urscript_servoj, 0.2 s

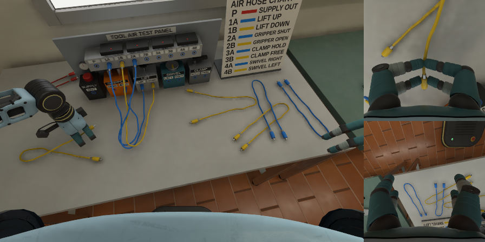R joints 115 113 -111 126 84 -97 -75, 302 -450 191, 0 0 -100, 0 100 0, 112, tips 19 -66 131, 19 66 131, -19 66 131, -19 -66 131. L joints 70 75 -96 110 75 -69 -100, 398 344 42, -1 1 -100, 75 66 0, 0, tips 19 6 108, 19 -7 108, -19 -12 107, -19 12 107. Torso joints 752. Base. Head 0 60. Camera 119 0 615, 51 0 -86, 0 -100 0
servoj([2.0137, 1.9656, -1.9422, 2.1980, 1.4596, -1.7009, -1.3162]) # right
rq_move(0) # right
set_thumb([0.019, -0.066, 0.131]) # right
set_index([0.019, 0.066, 0.131]) # right
set_middle([-0.019, 0.066, 0.131]) # right
set_ring([-0.019, -0.066, 0.131]) # right
servoj([1.2227, 1.3058, -1.6821, 1.9193, 1.3140, -1.1976, -1.7476]) # left
rq_move(255) # left
set_thumb([0.019, 0.006, 0.108]) # left
set_index([0.019, -0.007, 0.108]) # left
set_middle([-0.019, -0.012, 0.107]) # left
set_ring([-0.019, 0.012, 0.107]) # left
set_torso([0.752])
set_base([0.000, 0.000, 0.0000])
set_head([-0.0019, 1.0396])

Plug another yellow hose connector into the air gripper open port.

servoj([1.2273, 1.2988, -1.6759, 1.9061, 1.3305, -1.2066, -1.7292]) # left
set_thumb([0.019, -0.002, 0.102]) # left
set_index([0.019, 0.005, 0.098]) # left
set_middle([-0.019, 0.000, 0.098]) # left
set_ring([-0.019, 0.000, 0.098]) # left
set_base([0.000, 0.000, 0.0003])
